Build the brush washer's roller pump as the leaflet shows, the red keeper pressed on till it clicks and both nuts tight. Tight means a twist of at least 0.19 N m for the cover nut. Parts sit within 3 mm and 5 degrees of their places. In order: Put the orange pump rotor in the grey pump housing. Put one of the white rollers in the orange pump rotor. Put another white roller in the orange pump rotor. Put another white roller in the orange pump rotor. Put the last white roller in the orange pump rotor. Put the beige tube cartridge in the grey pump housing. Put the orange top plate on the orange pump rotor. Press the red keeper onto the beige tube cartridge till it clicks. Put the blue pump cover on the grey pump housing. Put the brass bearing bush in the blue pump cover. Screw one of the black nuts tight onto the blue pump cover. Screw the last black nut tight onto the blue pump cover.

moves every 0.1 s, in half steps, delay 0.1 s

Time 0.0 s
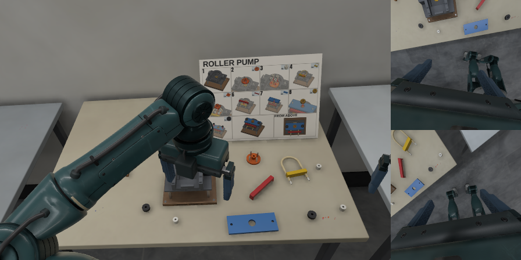C544 R594631329500600500592500460110e653589284 L493621334500600499592500461110e438585286

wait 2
B501503501
B501507501
B502510501
B503513502
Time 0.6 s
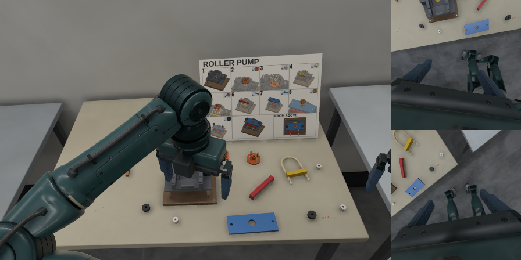C544 R593631331500600500592500460110e652589285 L491621335500600500592500461110e436585287

B503516503
B504518503
B504521503
B505524504
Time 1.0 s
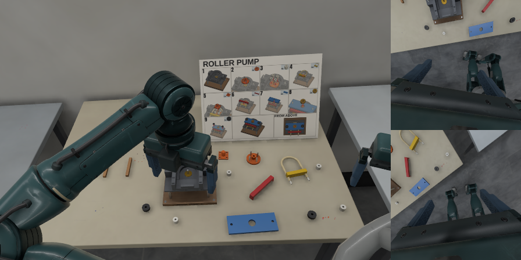C544 R585631336500600500592500461110e644589291 L483621339500600500592500462110e429585291

B506527505
B506529505
B506531505
B507533505
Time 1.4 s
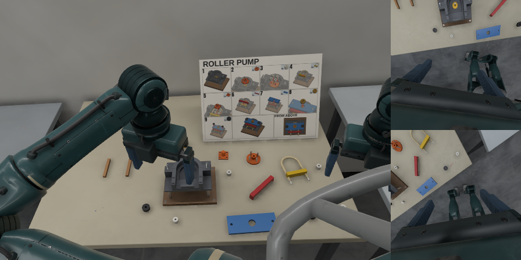C544 R573631343500600500593500463110e632590299 L472621345500600500593500463110e417585296

B507535506
B507536506
B508537506
B508538506
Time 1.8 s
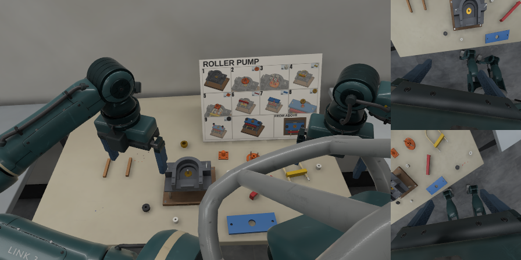C544 R560631351500600500593500464110e622589307 L459621351500600500594500465110e407585301

B508539507
B508540507
B508540507
B508540507
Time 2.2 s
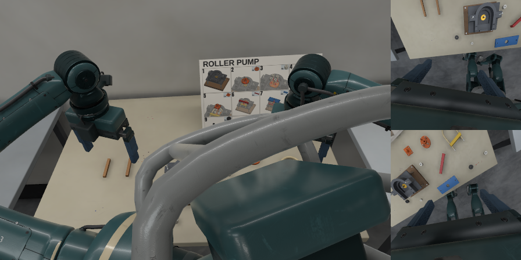C544 R543631361500600500594500466110e606589318 L442621359500600500594500467110e392585308

B508540507
B508539506
B508539506
B508538506
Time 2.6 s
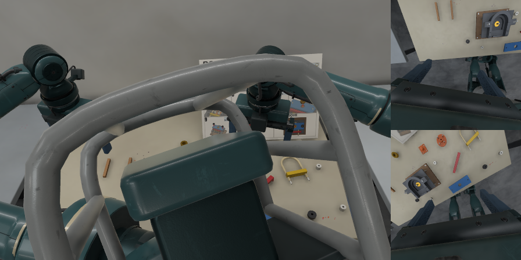C544 R527631371500600500595500468110e590589329 L425621367500600500595500468110e376585314

B508536506
B507535506
B507533506
B506532505
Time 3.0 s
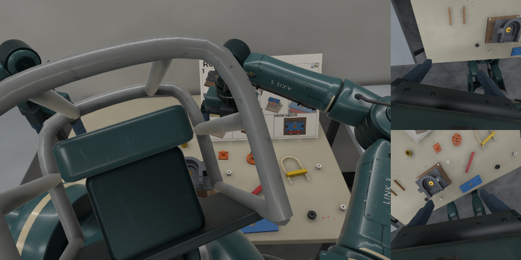C544 R509631380500600500595500470110e572589341 L408621374500600500595500470110e358585321

B506530505
B506527505
B505524504
B504522503
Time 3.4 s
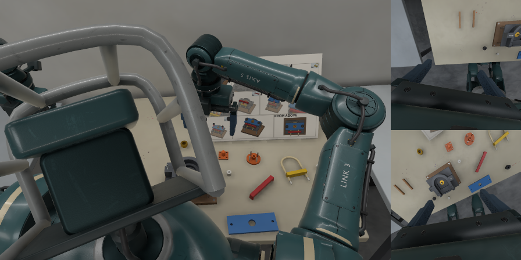C544 R497632386500600499596500471110e560589348 L396621379500600499596500472110e347585325

B504520503
B504516503
B503513502
B502510502
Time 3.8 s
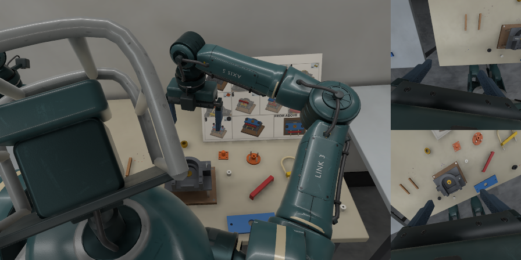C544 R490632390500600499596500472110e553589352 L389621382500600499596500472110e340585328

B501507501
B501504501
hold
hold
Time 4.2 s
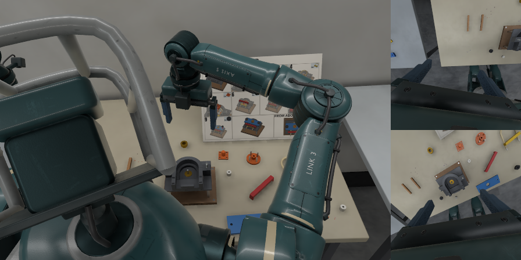C544 R488631391500600500596500472110e551589353 L387621383500600499596500473110e338585329

hold
hold
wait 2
R500508500e500508500 L500506500e500508500
R500520500e500520500 L500520500e500520500
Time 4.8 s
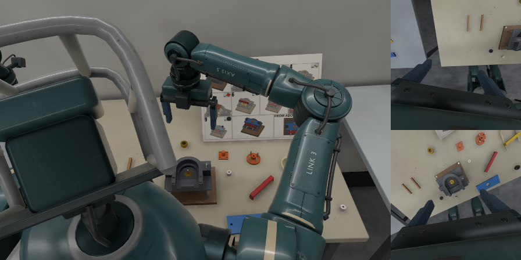C544 R488632391500600500596500472110e551590353 L387622383500600500596500473110e338585329

R500534500e500534500 L500536500e500534500
R500548500e502544501 L500548500e498546499
R500554500e502548501 L500554500e497550501
R500548500e502544501 L500548500e497546501
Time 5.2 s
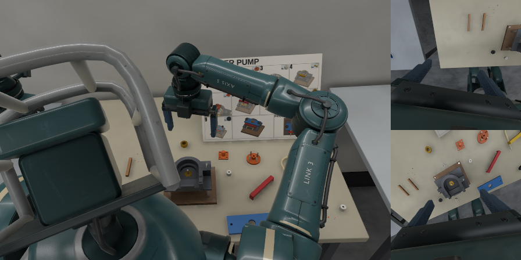C544 R488640391500600499596500472110e552596353 L387630383500600500596500473110e338591329

R500538500e500538500 L500538500e500538500
R500538500e500538500 L500538500e500538500
R500538500e500540500 L500540500e500538500
R500538500e500538500 L500538500e500538500
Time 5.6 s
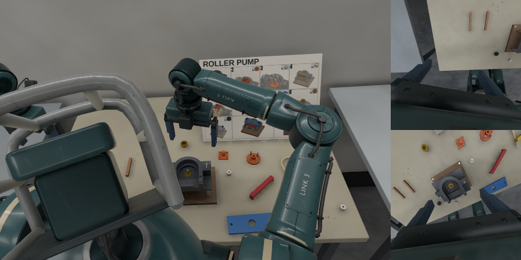C544 R488650391500600499596500472110e552607354 L387640383500600500596500473110e337603329

R500536500e500536500 L500534500e500536500
R500536500e500536500 L500536500e500536500
R500534500e500536500 L500534500e501536498
R500526500e498532499 L500526500e503532499
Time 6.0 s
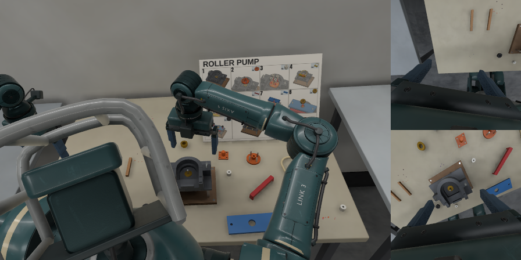C544 R488657391500600500596500472110e552613354 L387647383500600500596500473110e337608329

Re498518499 L500512500e503518499
hold
hold
hold
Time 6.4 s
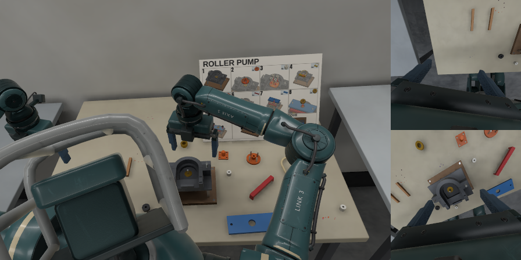C544 R488659391500600500596500472110e551617353 L387649383500600500596500473110e338612329

hold
R511506506500514500460
R524512511500530500460
R540520519500554500460
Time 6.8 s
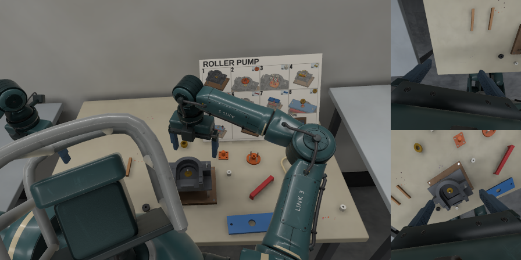C544 R489660392500600500594500466102e552617353 L387649383500600500596500473110e338612329

R552526526500572500460
R561530532500582500500
R564532533502586501500
R563532532502586501500
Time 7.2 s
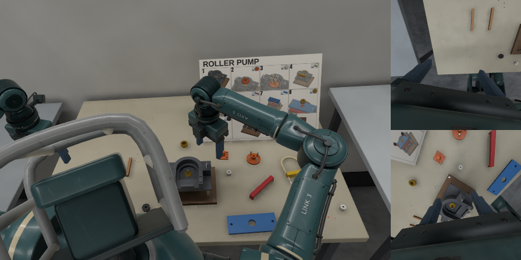C544 R501666398500600499563500423066e557620351 L387649383500600500596500473110e338612329

R563530532500586500500
R563530532499586502500
R563532532500586500500
R563532532500586500500e518506487
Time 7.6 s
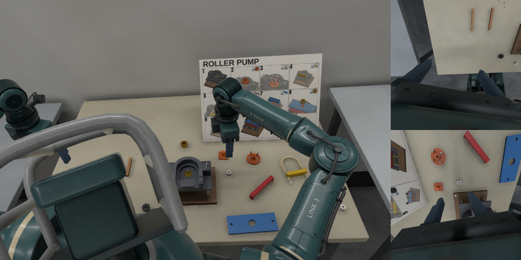C544 R514672404499600500505500400057e563623348 L387649383500600500596500473110e338612329

R563532532500586500500
R563530532500586500500
R563532530500584500500
R558540528500586500500
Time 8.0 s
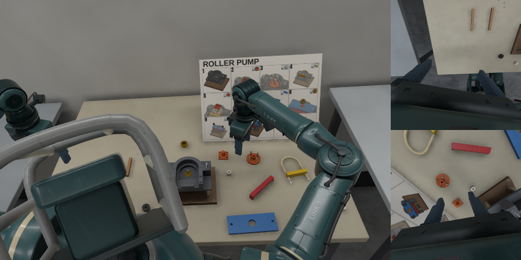C544 R528679411500600499444499417057e566625347 L387649383500600500596500473110e338612329

R548546525500580500500
R530548516500552500500
R515544510503524499500
R507532505
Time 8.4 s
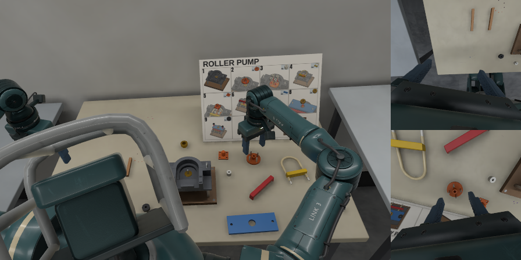C544 R537689415500600499412499452057e567629347 L387649383500600500596500473110e338612329

R504520501500502500500
hold
hold
hold
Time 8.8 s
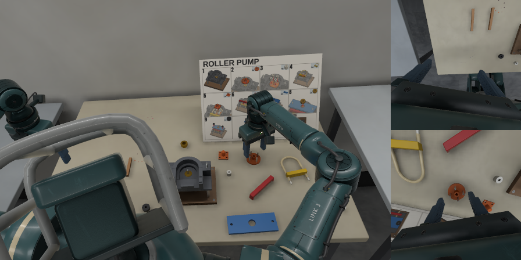C544 R537693416500600500411500454057e567632347 L387649383500600500596500473110e338612329

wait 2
R496518494
R493536489
R497540492500502500500
R499530497
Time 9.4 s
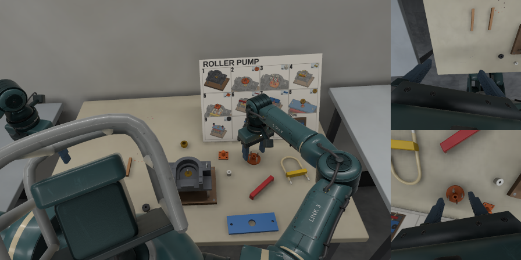C544 R536696414500600500411500453057e568633347 L387649383500600499596500473110e338612329

R498516499500500500500
R500506500
hold
R500500500500500500460
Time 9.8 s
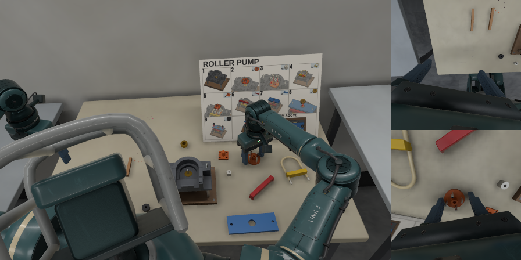C544 R536700414500600500411500454057e568635347 L387649383500600500596500473110e338612329

R500500500500500500460
R500500500500500500460
R500500500500500500460
R500500500500500500490
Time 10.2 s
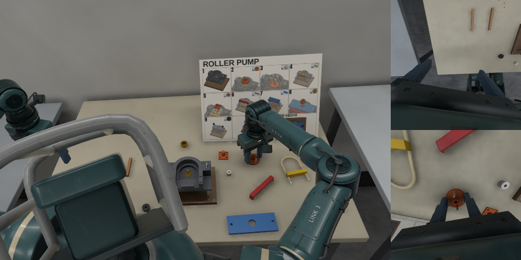C544 R536700414500600500411500454038e568635347 L387649383500600500596500473110e338612329

R500500500500500500490
R500500500500500500490
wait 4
R500478500
R499454497
R486424492500496500500
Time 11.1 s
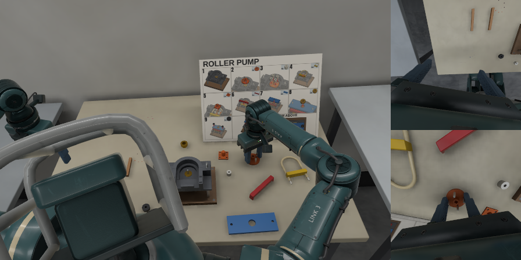C544 R536697414500600500411500454037e568633346 L387649383500600499596500473110e338612329

R468408483500492500500
R443408474500488500500
R422422462498486499500e482452502
R411430458498484499500
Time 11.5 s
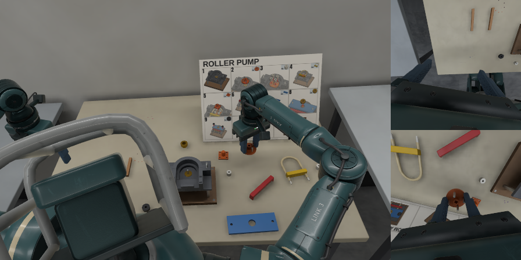C544 R528679410500600500414500448037e567624346 L387649383500600500596500473110e338613329

R409434457500484500500
R406444456500484500500
R403456452498484499500
R397472450498484499500
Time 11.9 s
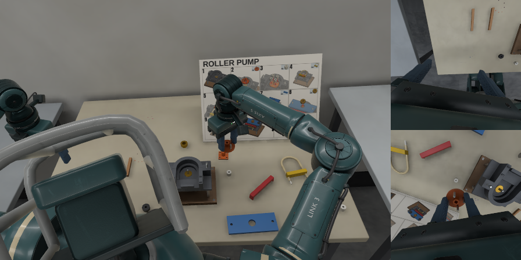C544 R510667402500600501420501440037e562617347 L387649383500600500596500473110e338613329

R394488451500484500500
R400510454499488502500
R415530459499490502500
R445538475
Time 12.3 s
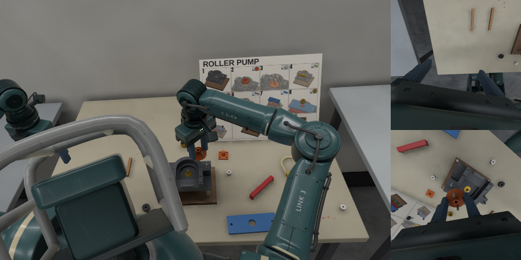C544 R489664392501600500427501432037e552614352 L387649383500600500596500473110e338613329

R478534491
R496526499
R500518500
R500510500
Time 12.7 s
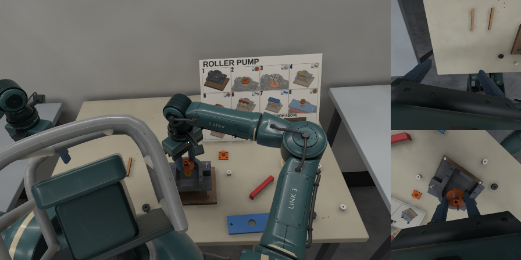C544 R481672388500600500429500430037e548617355 L387649383500600499596500473110e338613329

R500506500
hold
hold
hold
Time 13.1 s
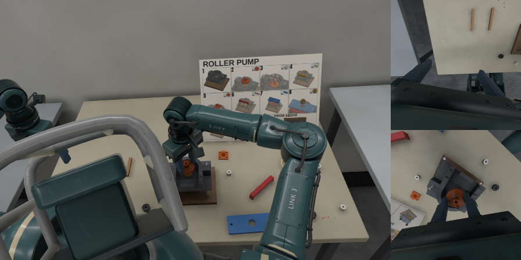C544 R481673388500600500429500430037e548617355 L387649383500600500596500473110e338613329

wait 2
R500502500
R501506503
R500510504
R500510504
R501510503
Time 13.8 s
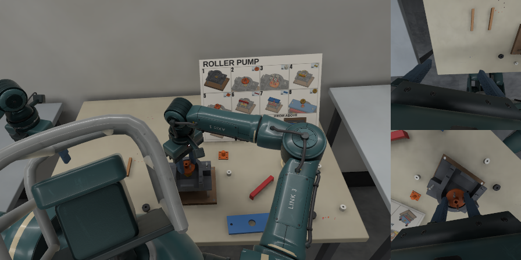C544 R481674389500600500429500430037e548618355 L387649383500600500596500473110e338613329

R501510503
R501512503
R501512503
R501512503
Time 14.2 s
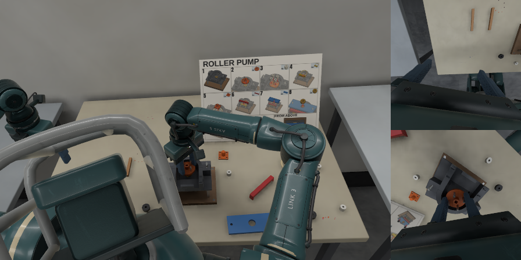C544 R481677390500600500429500430037e549619355 L387649383500600500596500473110e338613329

R500510500
R500510500
R500512500
R500512500
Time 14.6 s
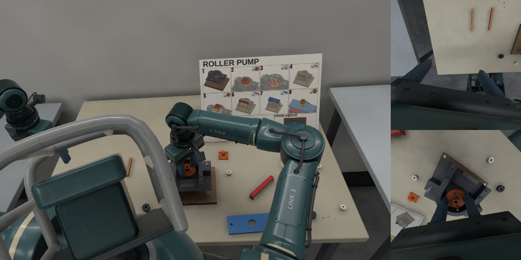C544 R482679390500600500429500430037e549621356 L387649383500600500596500473110e338613329

R500510500
R500508500
R500508500
R500506500
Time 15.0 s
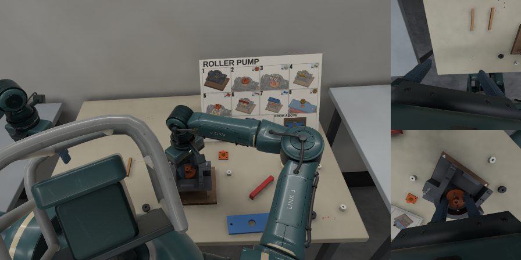C544 R481681390500600500429500430037e549621356 L387649383500600500596500473110e338613329

hold
R500502500
R500504500
hold
hold
R500500500
L500500500
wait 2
R500500500500500500514
R500500500500500500505
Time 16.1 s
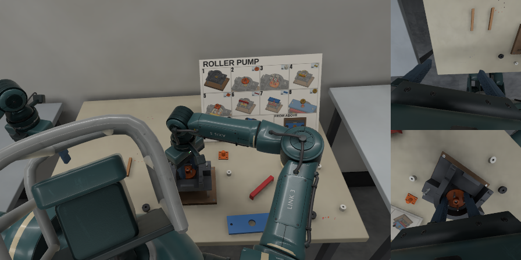C544 R481682390500600500429500430037e549622356 L387649383500600499596500473110e338613329

hold
hold
R502492501 L492502499500506500460e498502493
R500474500 L472510494500520500460e496500471
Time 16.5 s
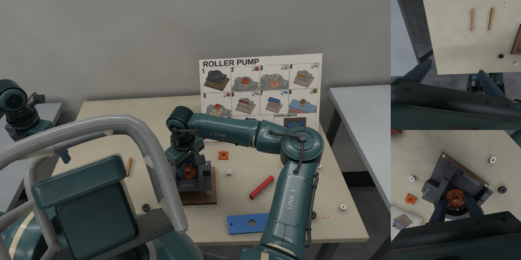C544 R482681390500600500429500430042e549621356 L387649383500600499596500472110e338613328

R507448498 L455522483500540500460e494498442
R522422493 L446538467500564500460e492508424
R529420492 L452542463500564500460e490524430
R517452494 L472528477500540500460e489532466
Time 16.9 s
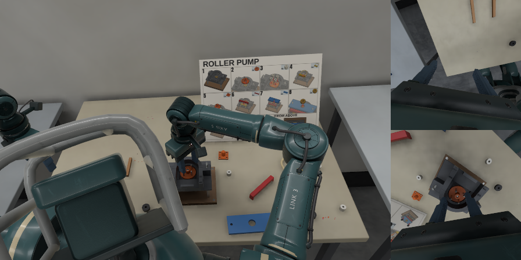C544 R484671389500600500429500430042e550617354 L378654379500600500585500447082e337613318

R504488500 L491510495499512502462e490530503
R504500501500500500491 L502502501499504502500e491530518
R540500490 L541510492499528502500e490536539
R587496479 L589520480499562502500e491544574
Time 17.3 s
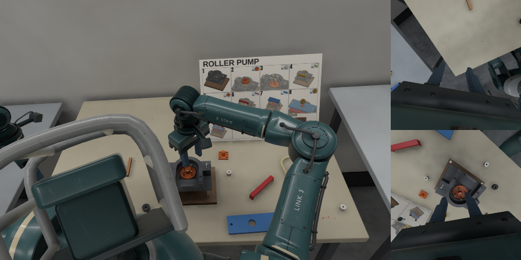C544 R486665389500600500429500430037e552614352 L375657376500600500574500432046e335620315

R607498477 L607522478499574502500e498554602
R597502477 L599520482500570500500e511574624
R585506479 L587520484501564498500e530594642
R575508482 L578516487499554497500e541576629
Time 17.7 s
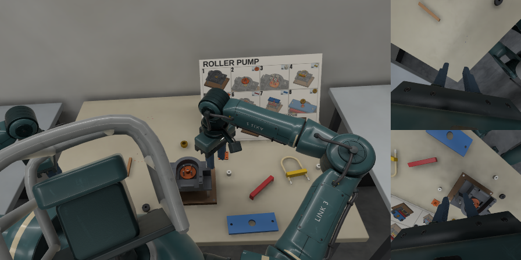C544 R505665384499600501429500430033e568616342 L395661372499600500534500406035e335632335

R566508484 L568512489500546500500e545540601
R560508484 L564512490499544502500e546518586
R563510485 L566512489500548500500e551510579
R584512483 L589516487500562500500e575506597
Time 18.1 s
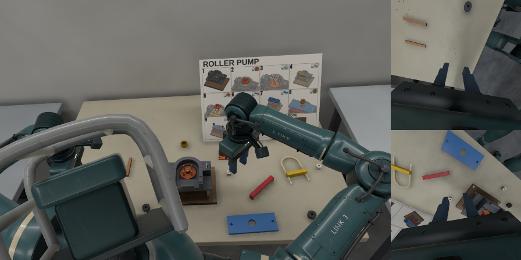C544 R520667380499600500429500430033e578619333 L410664369499600500498500400035e344643359

R605518476 L611520482500576500500e604498610
R619522473 L624524478498586499500e630508609
R620522471 L626524477498588499500e647516597
R618520472 L626524479500580500500e653522577
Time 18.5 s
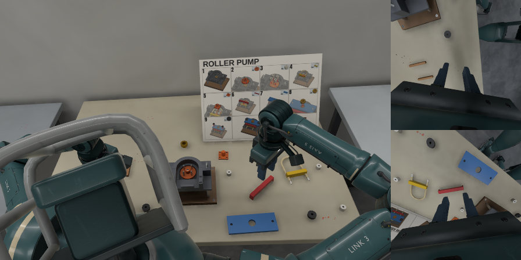C544 R545671375499600500429500430033e591626313 L435669365499600500440500420035e374645386

R619520473 L626524479501568498500
R618520472 L624528478499540497500e635508532
R618522472 L615538477499514497500e609476518
R619522473501500498500 L587564486e564464507
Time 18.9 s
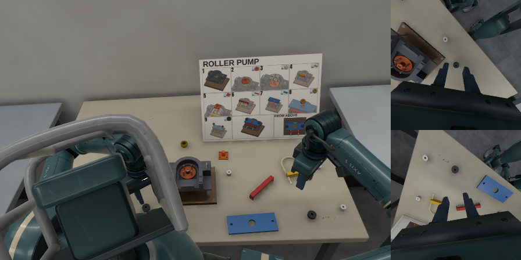C544 R570675369499600500429499430033e596631297 L461675360499600500413499451035e403645395

R615528473e505514465 L552586494e523476502
R591550479e502506477 L522572500499498497500e502498501
R566570484e503520469 L506544500e496508499
R538566491e502524484 L501524503
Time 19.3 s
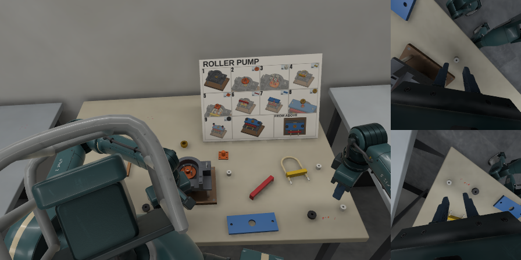C544 R590682364500600499429499430033e597634290 L471689359499600500413499451035e406642395

R511544498e500510494 L499512502
R499524502 L499506502
R499512502
R500508500
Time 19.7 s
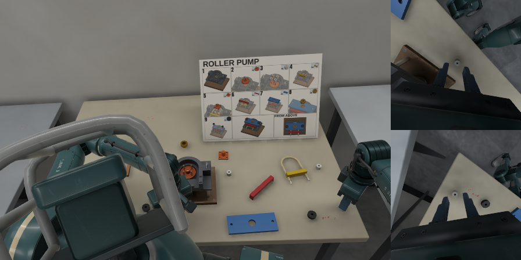C544 R595692362500600500429500430033e597637287 L471692359500600500413500451035e405644395

hold
hold
hold
hold
L496518499
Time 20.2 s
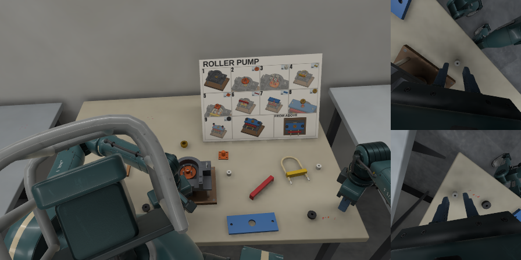C544 R595693362500600500429500430033e597637287 L471692359500600500413500451035e405644395

L494534498
L496534499
L499524497
L498512499
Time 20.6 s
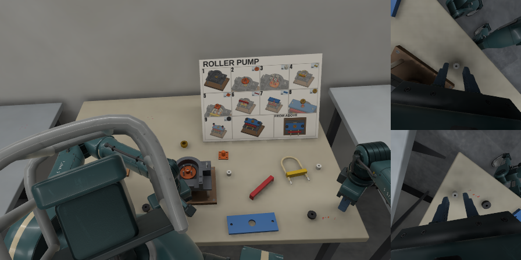C544 R595693362500600500429500430033e597637287 L470698358500600500413500450035e404647395

L500504500
hold
L500500500500500500466
L500500500
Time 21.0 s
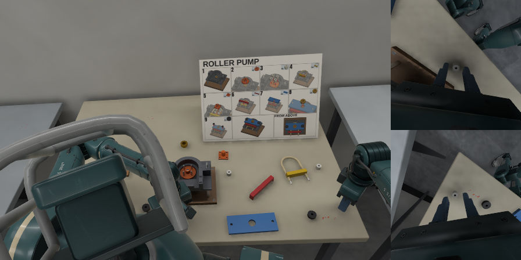C544 R595693362500600500429500430033e597637287 L470699358500600500413500451035e404648395

hold
hold
hold
hold
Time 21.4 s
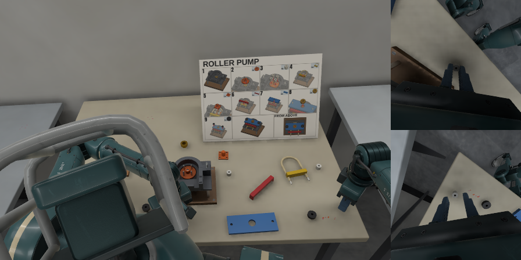C544 R595693362500600500429500430033e597637287 L470699358500600500413500450015e404648395

hold
hold
R501518498 L500480500
R501536496 L500456500
R501538496 L500426500
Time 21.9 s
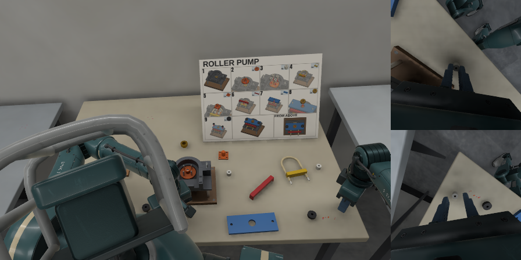C544 R595696362500600500429500430033e597637287 L470696358500600500413500450015e404647395

R501526498500500500466 L501404498500498500500
R500514500 L499392497500494500500e505420498
L501390503500490500500e497402492
L512402526500484500500e495420490
